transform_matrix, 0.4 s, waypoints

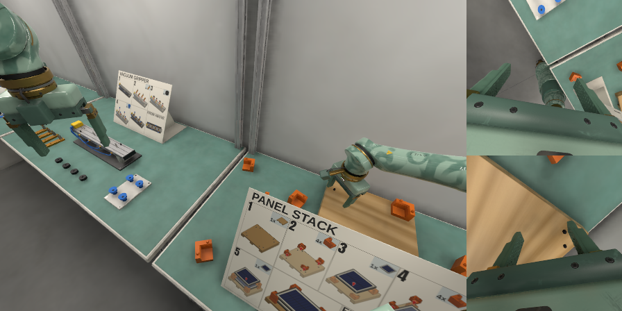R 418 -488 74, 10 -11 -99, 99 4 9, 76. L 522 225 363, 0 0 -100, 0 -100 0, 110. Base. Camera 118 -22 618, 72 -20 -66, -26 -96 0
right matrix: -0.032 0.995 0.096 0.418 0.993 0.043 -0.114 -0.488 -0.118 0.092 -0.989 0.074; gripper: 0.076
left matrix: 1.000 0.002 0.004 0.522 0.002 -1.000 -0.001 0.225 0.004 0.001 -1.000 0.363; gripper: 0.110
base: 0.000 0.000 0.000

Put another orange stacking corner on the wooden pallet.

right matrix: -0.442 0.885 0.146 0.475 0.838 0.466 -0.284 -0.384 -0.319 -0.003 -0.948 0.053
left matrix: 1.000 0.001 0.004 0.522 0.002 -1.000 -0.002 0.225 0.004 0.002 -1.000 0.363
